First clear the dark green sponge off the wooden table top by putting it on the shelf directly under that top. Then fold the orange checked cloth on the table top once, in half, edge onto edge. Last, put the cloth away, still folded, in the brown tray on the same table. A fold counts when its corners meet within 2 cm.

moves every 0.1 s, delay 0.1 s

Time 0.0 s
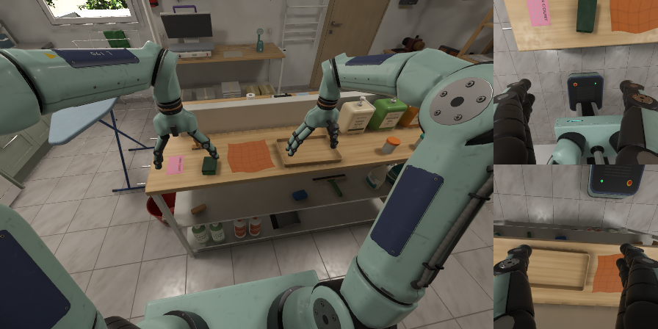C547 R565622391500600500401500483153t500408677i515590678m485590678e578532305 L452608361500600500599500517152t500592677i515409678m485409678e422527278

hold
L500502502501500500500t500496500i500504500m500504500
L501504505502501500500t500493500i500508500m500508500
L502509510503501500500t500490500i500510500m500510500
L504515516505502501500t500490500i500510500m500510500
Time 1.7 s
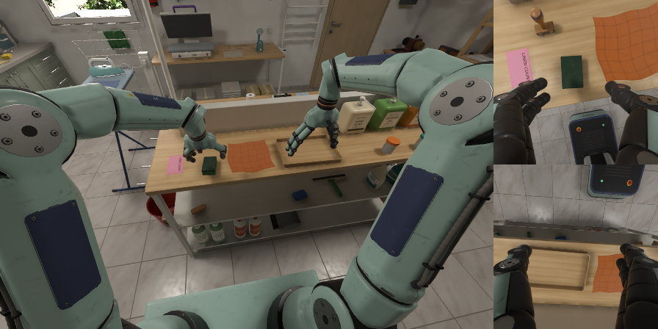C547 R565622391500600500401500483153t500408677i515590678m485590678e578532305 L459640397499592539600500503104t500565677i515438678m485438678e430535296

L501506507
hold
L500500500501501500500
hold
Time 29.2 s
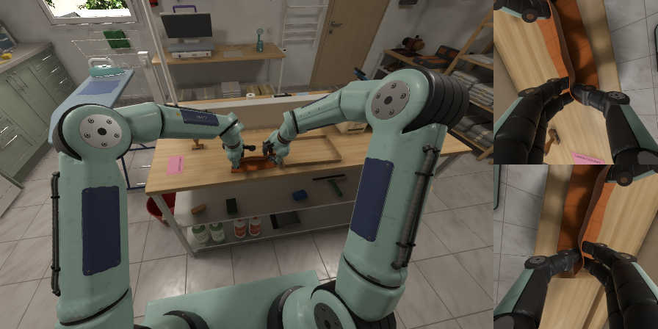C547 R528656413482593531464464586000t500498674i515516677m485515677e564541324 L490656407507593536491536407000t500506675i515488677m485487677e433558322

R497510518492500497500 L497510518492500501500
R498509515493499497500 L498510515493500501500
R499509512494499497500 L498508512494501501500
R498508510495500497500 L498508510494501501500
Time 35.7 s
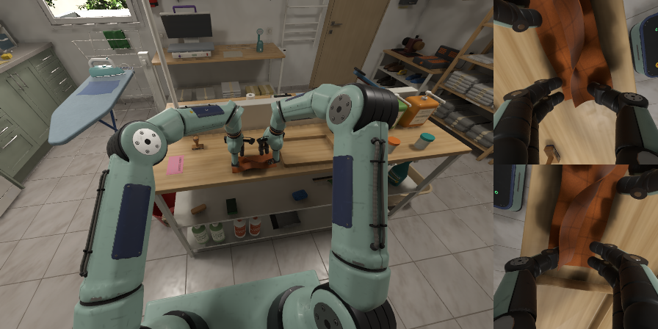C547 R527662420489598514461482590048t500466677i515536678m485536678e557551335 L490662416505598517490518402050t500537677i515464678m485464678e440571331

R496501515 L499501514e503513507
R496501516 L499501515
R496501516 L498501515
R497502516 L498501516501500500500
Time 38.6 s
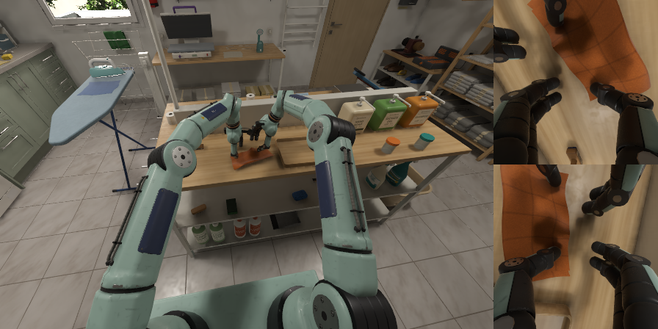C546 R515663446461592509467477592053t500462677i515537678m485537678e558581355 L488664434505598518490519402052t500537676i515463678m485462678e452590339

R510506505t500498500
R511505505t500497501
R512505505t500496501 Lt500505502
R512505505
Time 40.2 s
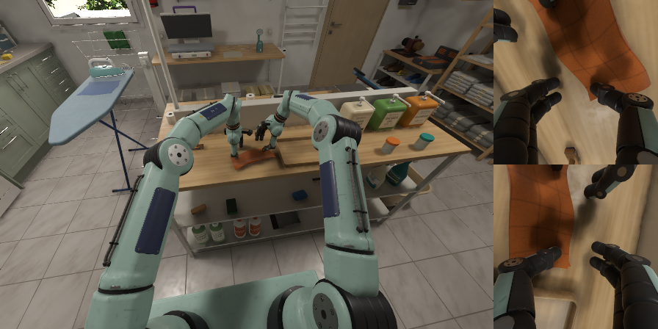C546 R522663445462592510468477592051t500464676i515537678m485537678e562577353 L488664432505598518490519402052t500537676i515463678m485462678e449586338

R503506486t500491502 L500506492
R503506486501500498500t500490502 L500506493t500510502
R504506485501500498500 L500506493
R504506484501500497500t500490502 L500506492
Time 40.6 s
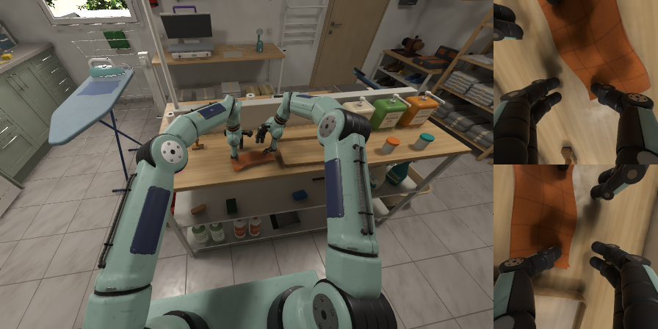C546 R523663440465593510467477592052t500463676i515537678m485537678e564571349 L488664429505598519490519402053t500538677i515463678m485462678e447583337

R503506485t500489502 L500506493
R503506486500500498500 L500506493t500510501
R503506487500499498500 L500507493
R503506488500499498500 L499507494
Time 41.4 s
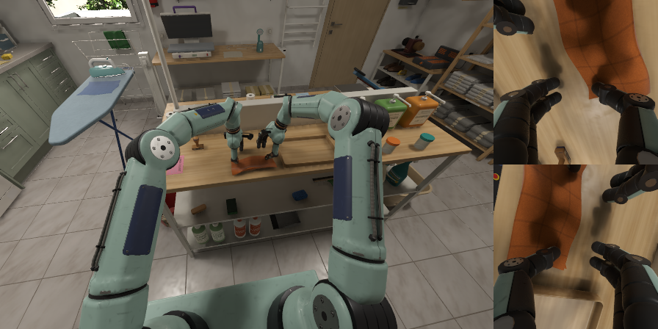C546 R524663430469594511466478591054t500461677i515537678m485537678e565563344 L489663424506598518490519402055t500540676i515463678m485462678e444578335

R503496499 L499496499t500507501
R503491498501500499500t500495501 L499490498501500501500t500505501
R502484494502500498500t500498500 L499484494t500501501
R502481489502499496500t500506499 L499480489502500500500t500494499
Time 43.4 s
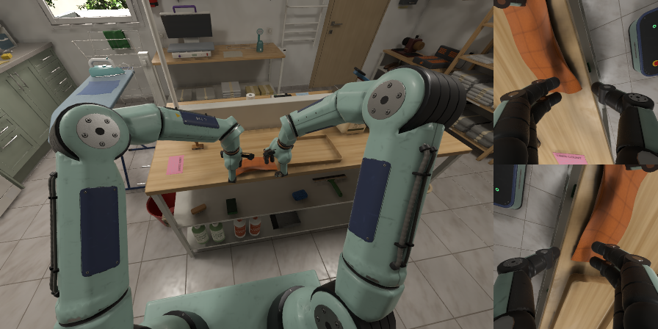C547 R532660399489597523461475588055t500461677i515537678m485537678e565538319 L488660392502597525491525404055t500540677i515463678m485462678e432552317

R500500500500500499500
hold
hold
Rt500497500i500504500m500504500 Lt500503500i500496500m500497500
R501500500500499500500t500496500 L501500499t500504500m500496500
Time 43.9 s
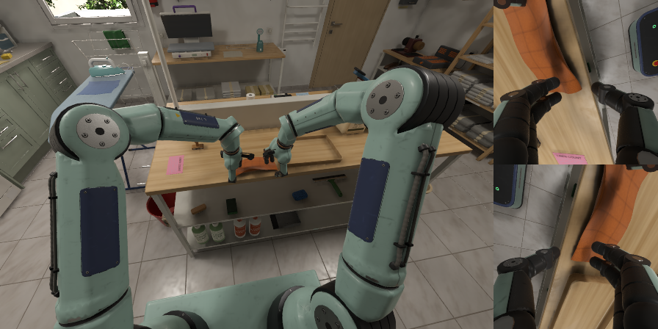C547 R532660399489597523460475588056t500460677i515538678m485538678e564538319 L488660392502597525491525404056t500540677i515462678m485462678e432552317

R502499501 L503500499501499500500i500496500
R502499502501499500500m500502500 L504500499
R502502501501499500500i500501500 L504503499
R502507501 L502507500500499500500
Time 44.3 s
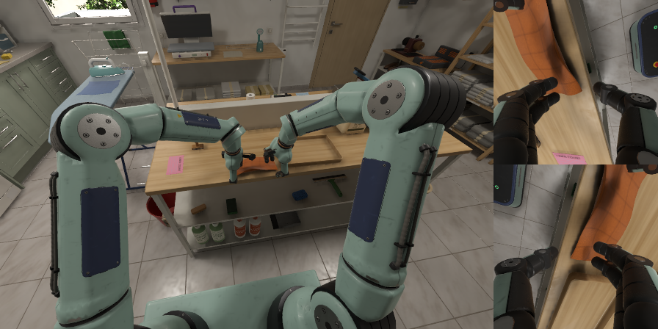C547 R533660400489597523459474588062t500457677i515541678m485541678e565538319 L489660392502597526491526404062t500543677i515459678m485459678e433552317

R501511501500499500500 L501512500e500506506
R501514501 L501514500
R500514500 L500515500
R500513499 L500513500
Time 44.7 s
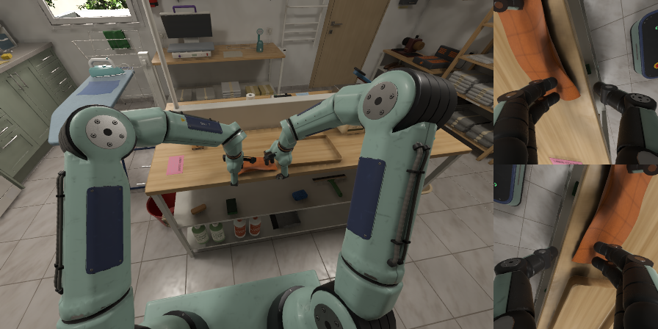C547 R533666400489597523458474587062t500457677i515541678m485542678e565540322 L490666392502597526492526404062t500543677i515458678m485458678e433555319

R500510499 L500510500
R500508500 L500507500
R500505500 L500505499
R500505500i500501500 L500505500
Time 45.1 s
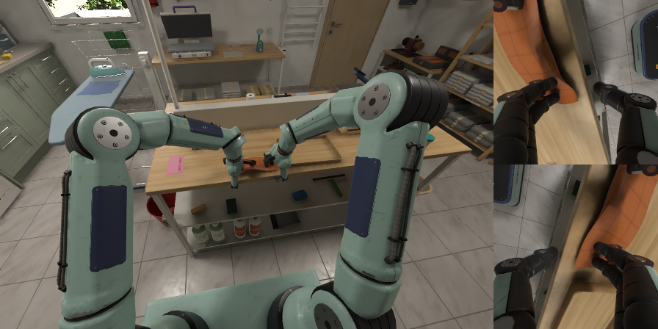C546 R533668401489596524458473587062t500457677i515541678m485542678e564541323 L490669392502596526492526404063t500543677i515458678m485458678e434556321

R500505500
hold
Ri500501501 L500504500m500500501
hold
hold
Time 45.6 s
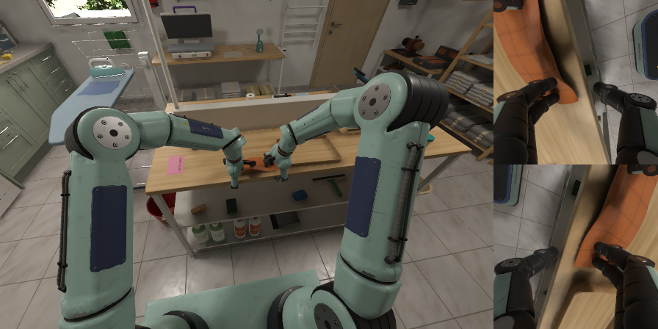C546 R533668401488596525458473587063t500457677i515542677m485542678e564541323 L490669392502596527492527404063t500543677i515458678m485458678e434556321

R500504498500500500500t500503500i500498501m500497500 L501504499500500500500t500496500i500503501m500503501
R500504496501500501500t500507500i500494501m500493500 L501504497502500500500t500493500i500507500m500507500
R500504495502500501500t500510500i500490500m500490500 L501504496503500500500t500490500i500510500m500510500
R500504494502500501500t500511500i500488500m500488500 L502504495503500500500t500489500i500512500m500512500
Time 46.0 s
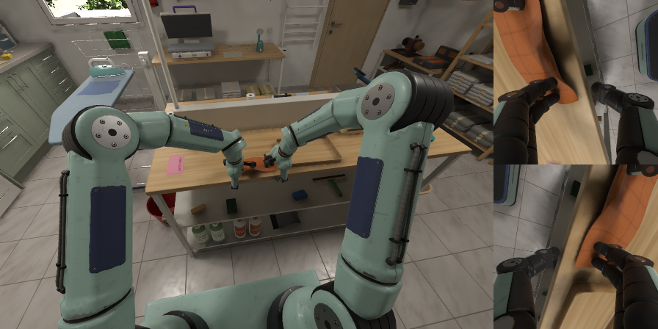C547 R533669400487595527459470586057t500461677i515541678m485540678e565540322 L490669392502595530492530405056t500539677i515459678m485459678e434555319

R500504493503500501500t500511500i500488500m500488500 L501504495503500500500t500489500i500513500m500512500
R501505493503501501500t500501500i500499500m500499500 L501505494503501499500t500489500i500513500m500499500
R501505494503501502500t500508497i500493498m500493498 L501505494504501500500t500499499i500502499m500502499
R500505494504501502500t500517494i500484496m500485496 L501505495504501500500t500492497i500509497m500509498
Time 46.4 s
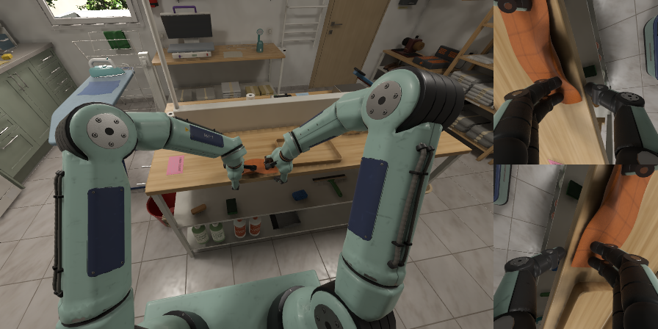C546 R533669398485593533460463584043t500470677i515536679m485535679e565538320 L490669390503593537492537407038t500526677i515466679m485465679e435552317

R501504493505500502500t500526490i500476494m500476494 L501505495505500500500t500484494i500517495m500517496
R500504493505500502500t500523491i500478494m500478494 L501504495506500500500t500475490i500524493m500523494
R500505495505500503500t500516494i500485496m500485496 L501504495507500500500t500481492i500519495m500519495
R501507496506500503500t500509498i500492499m500492499 L500505496507501499500t500488495i500512497m500512497
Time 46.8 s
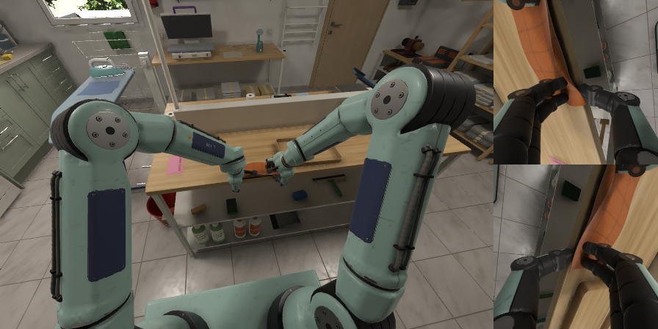C546 R533669396481589542462454580007t500488670i515518674m485518674e565536317 L491669388504588547492547412008t500512671i515482674m485480675e440547314

R501507496507501503500t500503501i500496501m500496501 L499507497508500499500t500494499i500505500m500506500
R500507495508501504500t500499502i500498501m500498501 L499507496508500500500t500498501i500502501m500503501
R500507495508500504500t500496503i500499501m500499501 L500507496509500500500t500502502i500501501m500501501
R501507495508500504500t500494503i500501501m500501501 L501507496510500499500t500506503i500500501m500500501
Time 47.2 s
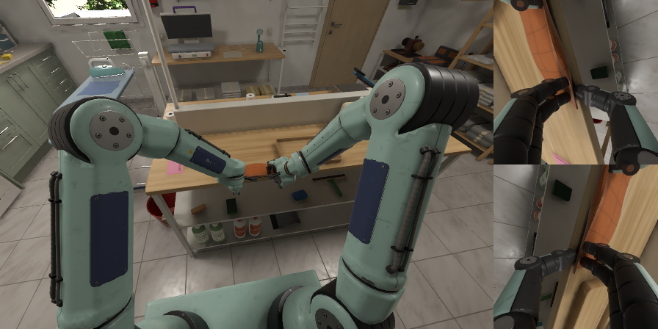C546 R533669394476582552466443575008t500489672i515519676m485519676e564535316 L491669387505582556492557418007t500509672i515480676m485480676e442545311

R500506495508500504500t500496502i500500501m500499501 L501506495509500499500t500505503
R500506496507500503500t500499501i500498500 L501505496508500499500m500502500
R500505497504500502500t500495502i500501501m500502501 L502505498505500500500t500499500i500503500
Ri500497501 L501504499502500500500t500498499i500504499m500505499
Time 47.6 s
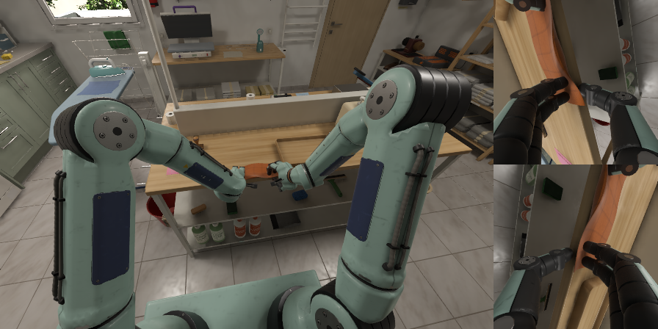C547 R533670393473574561469433567015t500485675i515522677m485522678e564536317 L492670386506574567493567426014t500515675i515478677m485477677e443547312

Rt500503499i500496499m500495499 L501503499t500497499i500505499
Rt500513495i500489496m500488496 Lt500497499i500506499m500506499
R499503500t500518493i500485495m500484495 Lt500497499i500506499m500507498
Rt500497502i500498500m500499500 Lt500497499i500507499
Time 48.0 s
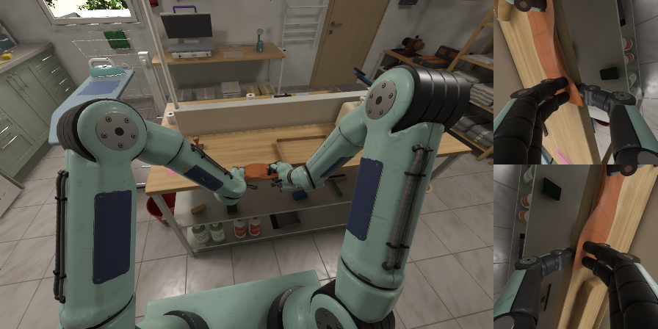C547 R533670393472574562469432567005t500492672i515519676m485520677e564537318 L492670385506573568493568427010t500511674i515479677m485478678e443547313

Rt500499501i500494499m500495499 Lt500496499i500508498m500508498
Rt500503499i500492498m500492498 Lt500496499i500508498m500508498
Rt500491502i500499501m500498501 Lt500498499
Rt500489503 Lt500501501i500505499m500505499
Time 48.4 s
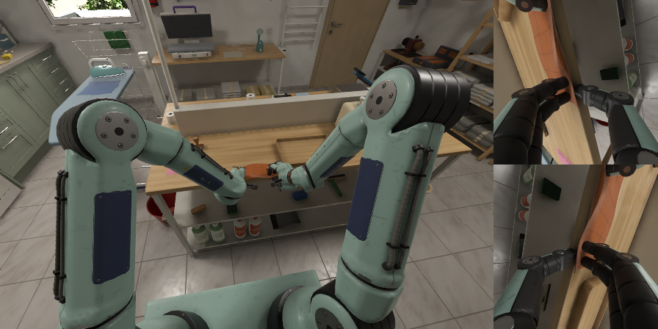C546 R533670393472574562469432567008t500489674i515519677m485520677e564537318 L492670386506573568493568427006t500508673i515480677m485480677e443547313

Rt500489503m500498501 Lt500503502i500504500m500504500
Rt500496502i500498501m500497501 Lt500504502i500502500m500503500
Rt500499501m500496501 Lt500504502m500502500
Ri500497500m500496500
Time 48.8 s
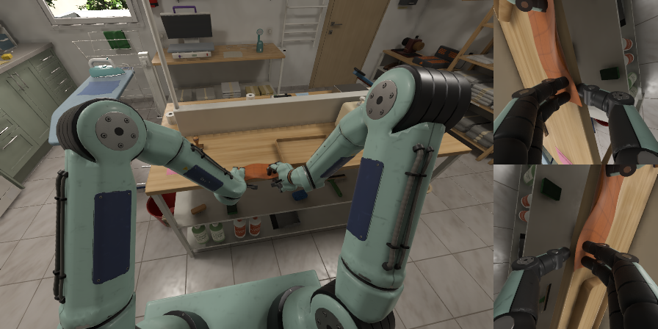C546 R533670392472574562469432567019t500479677i515520679m485521679e564537318 L492670385506573568493568427011t500513675i515479678m485479678e443547313

R500505500499500500500i500497500m500495500 Lt500502501i500502500
Ri500496500
R500505499t500504499i500495499m500497499 L500504500t500499499i500504499m500504499
R500505497t500506500i500498499 L500504499t500496498i500506499m500506499
R500505496m500498499 L501503497t500493497i500508498m500508498
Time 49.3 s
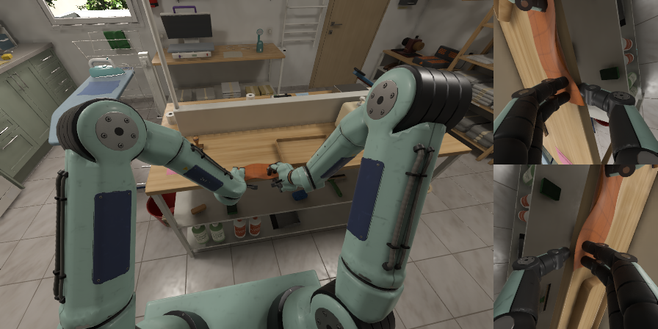C546 R533670392472573562469432566017t500481677i515520679m485521679e564537318 L492670385506573568493568427011t500513675i515479678m485479678e443547313

R500503496t500505500 L501502497
R500500496t500506500i500497499m500497499 L500500497i500508498
R500499497t500506500 L500499498m500508498
R501498498t500505500i500498499 L500498498i500507498
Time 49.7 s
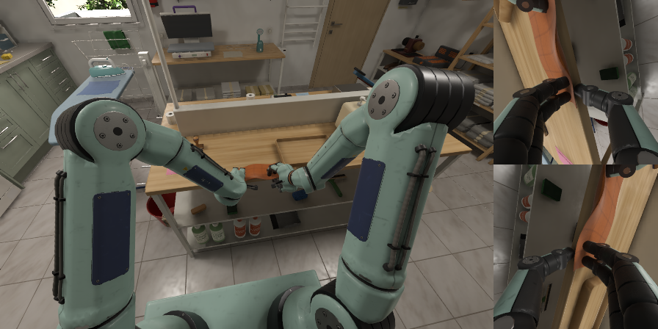C547 R533670391472574562469432567012t500487677i515521679m485522679e564536317 L492670384506573568493568427004t500508673i515482677m485481678e443546312

R501497499t500506500 L500498498t500497499
R500497499t500502499i500498499m500497499 L500498498t500498500i500504499
R500498499t500505498i500495499m500495499 Lt500501501i500501500m500502499
Rt500507496i500492498m500492498
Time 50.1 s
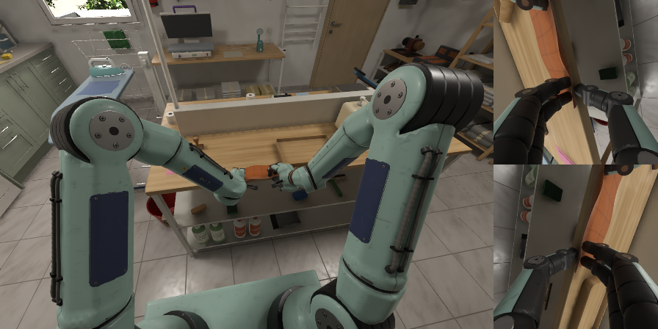C547 R533669390472574561469433567004t500494677i515519678m485520678e565535315 L492669383506574567493568427002t500509674i515485677m485483677e443545311

Rt500509496i500491498m500491498 Lm500501500
Rm500492497
hold
Rm500492497 Lm500501500
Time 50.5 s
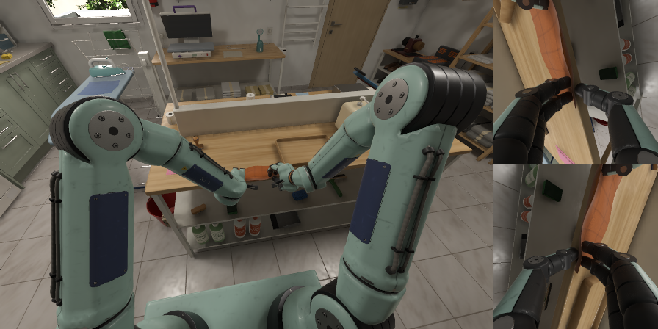C547 R534668390472574561469433567001t500494676i515517678m485518678e565535315 L492669383506574567493568427003t500510675i515485677m485484677e443545311

R500501500
R500500500 L501498500
R501496501 L501495501
R502490503 L502490503
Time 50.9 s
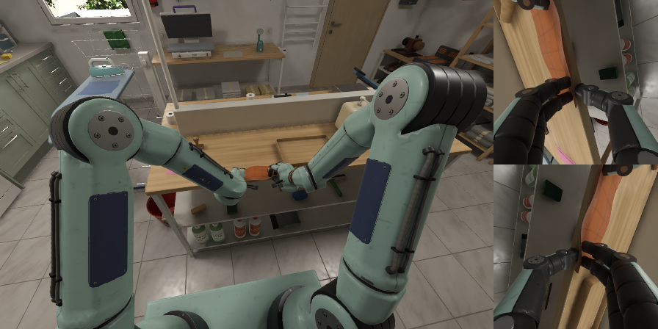C547 R534668390472574561469433567000t500494676i515517678m485517678e566535314 L493668383506574567493568427002t500510675i515485677m485485677e443545310

R503482505 L503483504
R504476506 L504475506
R504470507 L505470507e500485481
R505467508 L506467508e500485480
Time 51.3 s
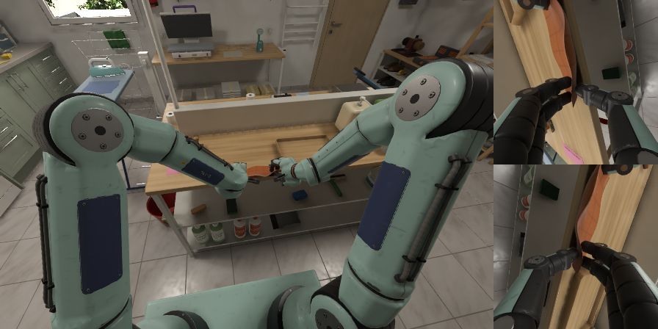C547 R535660392472574561469433567000t500495676i515517678m485516677e569532309 L494660385506574567493568427002t500510675i515485677m485485677e442542307

R505466509 L506466508e499486482
R505467509 L505467508e498488484
R504471508 L505471508
R504476506 L504477506
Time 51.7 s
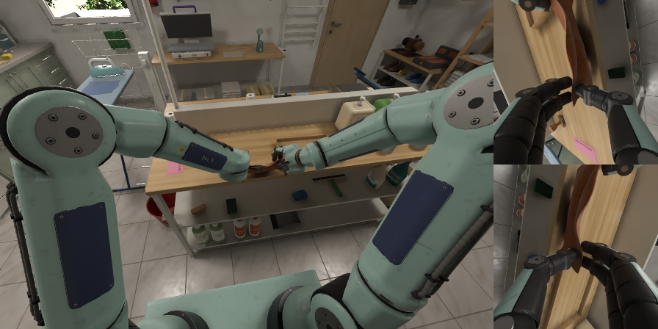C547 R537646395472574561469433567000t500495676i515517678m485516677e576529298 L496646389506574567493567427002t500510675i515485677m485485677e442536299

R503483504 L503483504
R502490503 L502490502
hold
L500499501
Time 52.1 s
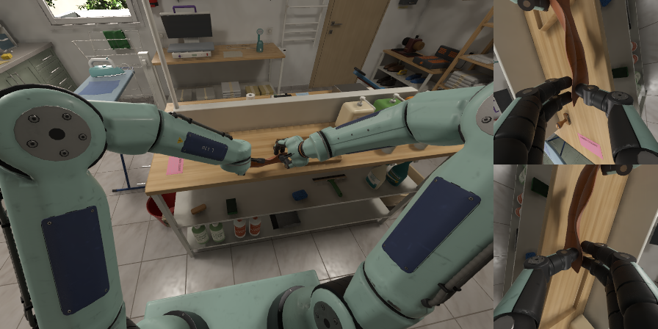C547 R538640397472574561469433567000t500495676i515517678m485516677e581528293 L497640390506574567493567427002t500510675i515485677m485485677e441534296

hold
hold
hold
hold
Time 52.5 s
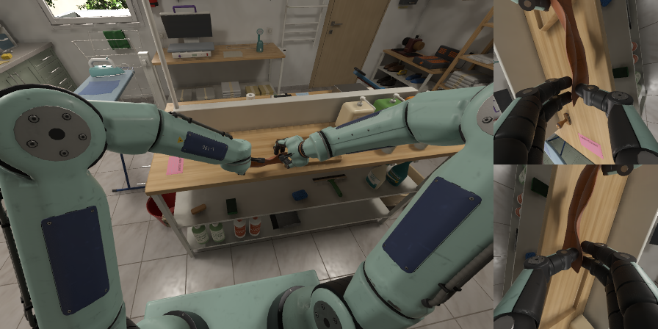C547 R538640397472574561469433567000t500495676i515517678m485516677e581528293 L497640391506574567493568427002t500510675i515485677m485485677e441534296

hold
hold
hold
hold
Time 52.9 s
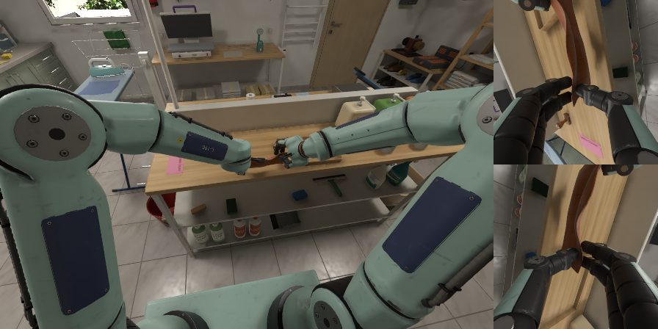C547 R538640397472574561469433567000t500495676i515517678m485516677e581528293 L497640391506574567493568427002t500510675i515485677m485485677e441534296

hold
hold
hold
hold
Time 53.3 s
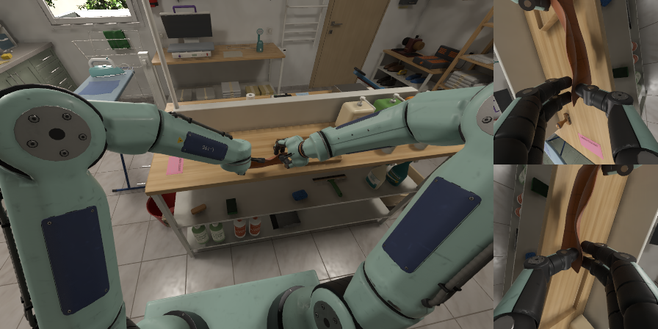C547 R538640397472574561469433567000t500495676i515517678m485516677e581528293 L497640391506574567493568427002t500510675i515485677m485485677e441534296

hold
hold
hold
hold
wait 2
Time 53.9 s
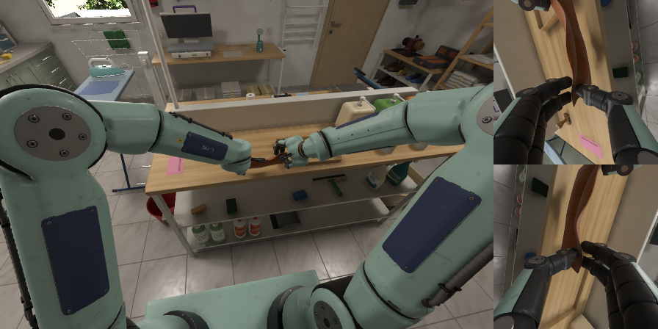C547 R538640397472574561469433567000t500495676i515517678m485516677e581528293 L497640391506574567493568427002t500510675i515485677m485485677e441534296

hold
R503498502 L503498502500501500500
R507496505 L507496505
R511495508499501500500 L510495508
R512494509 L512495509500501500500
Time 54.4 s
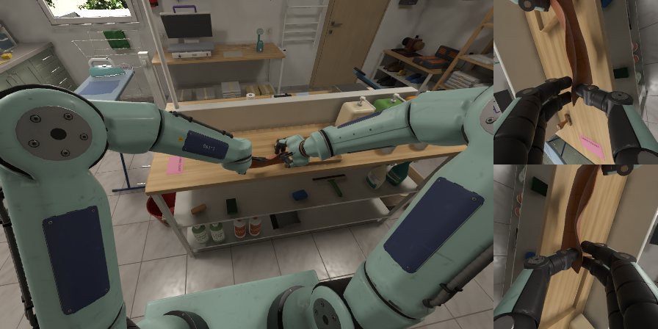C547 R540639398472574561469433568000t500495676i515517678m485516677e584529293 L499639392507574567492568427002t500510675i515485677m485485677e442535297

R511494509 L512495509
R511494509500501500500 L512494509500501499500
R518495514499502500500 L518494515
R526494521498502500500e510507507 L526494521500502499500
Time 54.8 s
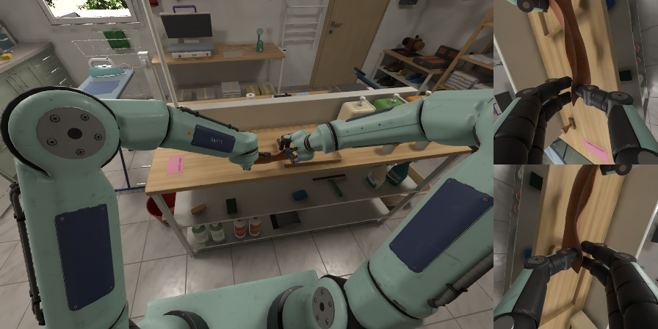C547 R545637402473575561470434569000t500495676i515517678m485516677e587530293 L504637395507574567492567427002t500510675i515485677m485485677e444536299

R535496527498502500500 L535496527500503500500
R537497530498502500500 L538498530500503500500
R539499530498503500500 L539499530501503499500t500498500i500501500m500501500
R539500531498503500500 L540500531501503499500i500502499m500502499
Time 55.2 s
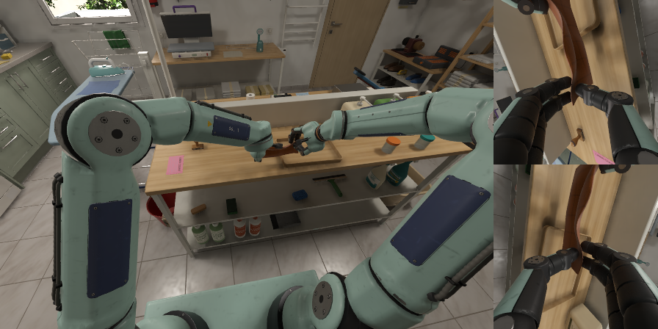C547 R558635412475577559472436571000t500495676i515517678m485516677e592534298 L517635406510574566490567426002t500510675i515485677m485485677e451543307

R540500531498503499500 L540500531501503499500t500497499i500503499m500503499
R540500531498503499500 L540500531501504499500t500496498i500504499m500504499
R539500530498503500500 L539500531501504499500t500495498i500505499m500505499
R538500529498503500500 L539500530501503499500t500494498
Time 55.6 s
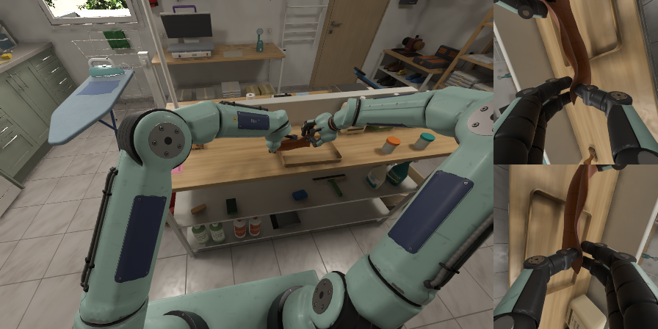C547 R576635427478579557475439575000t500495676i515517678m485516677e599543308 L535635420514574566487567427000t500509675i515486677m485486677e465558319

R536501528498503499500 L537500528501503499500
R533501525498503499500 L532501526i500505498m500505498
R529501523499503500500 L529501524501502499500t500493497i500506498
R525505520499503500500 L526505521501502499500
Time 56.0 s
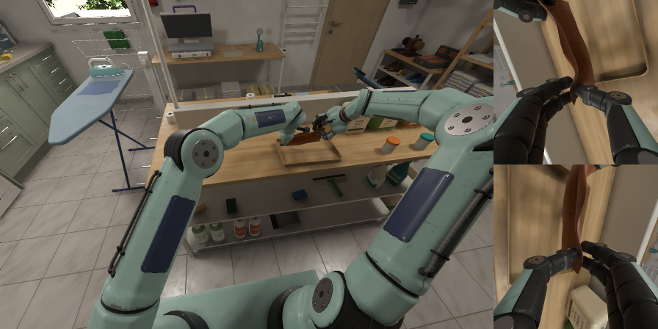C547 R591635438480581555478442578000t500495676i515517678m485516677e602551316 L550636432517574565485567427000t500509675i515486677m485486677e478574325

R521511518498502499500 L521510519501502499500
R513517514498501499500 L513517514
R506522509498501499500 L506522508t500495498i500505499
R502523502497500498500 L503523502500500500500i500504499m500504499
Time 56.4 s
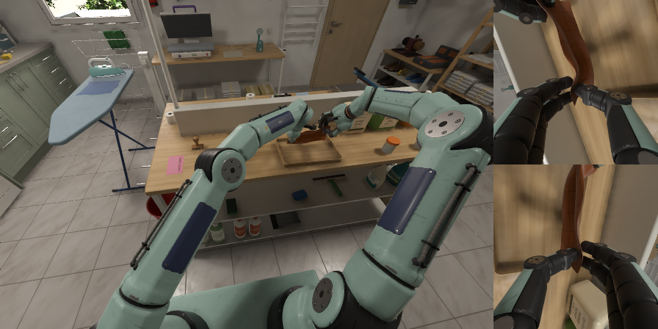C547 R598640444481583553480444580000t500495676i515517678m485516677e603557322 L557640438519574564484567428000t500509675i515486677m485486677e486586327

R501522498497500498500 L501523499499500500500t500498500i500502500m500502500
R500520494496500498500 L500521495497501501500
R501519490494500498500 L501518491496501501500
R501515489494500498500 L502515488495500501500t500497499i500503499m500503499
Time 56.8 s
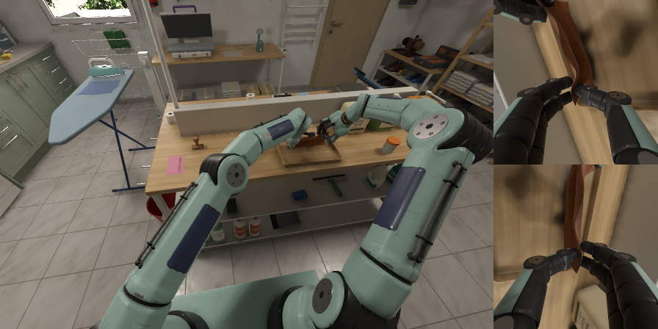C547 R599651443484586548478449583000t500495676i515517678m485516677e602561327 L558651438518576562483565426001t500509676i515486678m485486678e487590328

R501513489494500498500 L501514487494500501500
R501511489495500499500 L501511488495500501500
R501508490496500499500 L501508491496500501500
R501505492497500499500 L501505493497500501500
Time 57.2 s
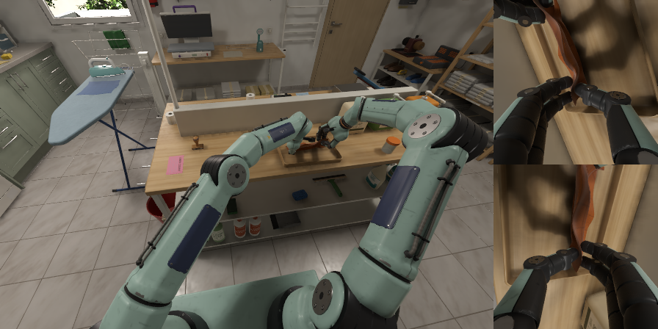C547 R600656439485590541477456587000t500495676i515517678m485516677e602561327 L559656433517580557482559422000t500509676i515486678m485486678e488591328

R500503495497500499500 L501503495
R500502498 L500502497499500500500
R500501499
hold
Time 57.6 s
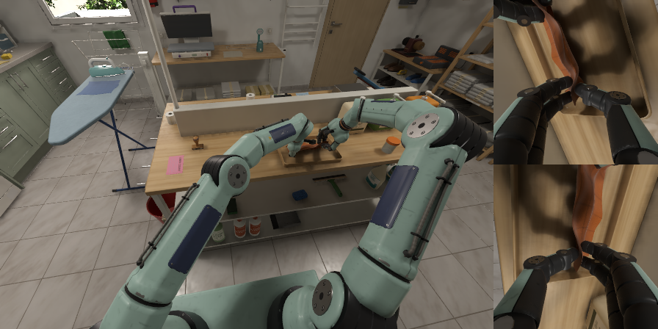C547 R600657437486591538477459588000t500495676i515517678m485516677e601561328 L559658431517582555482557420000t500509676i515486678m485486678e488591328

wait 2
R500500499t500507496m500494498 L500500499t500498499m500502499
R500501498t500498498i500498498m500499499 L499501497t500505500i500498500m500498500
R501501495t500485500i500505499m500506500 L499501495t500514500i500492500m500491500
R501500493t500480501i500509500m500510501 L499501494t500517500i500488500m500488500
